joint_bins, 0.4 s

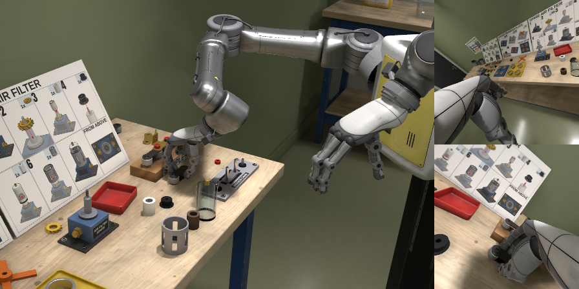R joints 79 52 -80 105 -128 101 -62, 612 -215 25, 5 -7 -100, 64 -77 8, 26, tips 15 29 134, 25 72 135, 6 69 134, -11 43 72. L joints 57 87 -18 123 -95 92 -131, 478 306 276, 0 0 -100, -100 0 0, 104, tips 9 10 133, 25 -112 135, 6 -113 135, -11 -113 131. Torso joints 706. Base. Camera 1016 1026 745, -34 -83 -44, -93 35 6

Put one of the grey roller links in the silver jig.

128 128 128 128 128 128 128 58 129 131 128 128 125 128 128 125 128 128 128 128 128 128 128 128 128 128 128 255 128 128 128 128 128 128 128 128 128 128 128 128 128 128 128 128
